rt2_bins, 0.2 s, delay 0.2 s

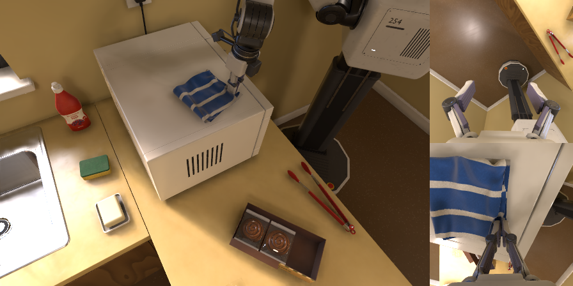R 487 -495 298, -1 -13 -99, -89 45 -5, 2. L 563 247 400, 0 0 -100, 0 -100 0, 96. Camera 1034 -419 844, -54 -12 -84, -27 96 4

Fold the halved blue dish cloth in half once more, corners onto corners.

0 128 133 132 123 122 128 248 128 128 128 128 128 128 0
